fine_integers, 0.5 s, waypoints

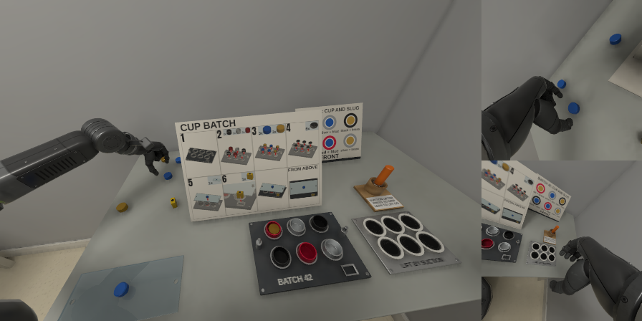R 299 -301 304, 0 0 -100, 100 0 0, 60, tips 15 10 124, 21 85 126, 4 85 125, -12 85 122, -27 83 111. L 491 463 67, -1 -1 -100, -100 -6 1, 34, tips 15 -13 124, 15 -80 125, 7 -44 74, -10 -40 66, -22 -39 60. Base. Camera 154 27 464, 72 25 -65, 29 -96 -4
29948,-30131,30426,-22205,-22219,-1,6038,1509,950,12430,2093,8488,12551,409,8488,12538,-1239,8495,12168,-2662,8325,11076,49119,46328,6680,22843,-21433,2,3391,1464,-1311,12416,1455,-8003,12543,651,-4402,7412,-1002,-4024,6597,-2159,-3882,5971,0,0,0

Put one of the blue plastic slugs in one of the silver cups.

29883,-30151,30374,-22194,-22206,-4,6025,1521,919,12431,2096,8448,12553,406,8505,12537,-1244,8530,12168,-2759,8661,10867,49910,46153,4599,22885,-21500,72,3303,1468,-1464,12417,1456,-7857,12543,653,-4377,7370,-1004,-4029,6612,-2088,-3955,5882,8,12,-2
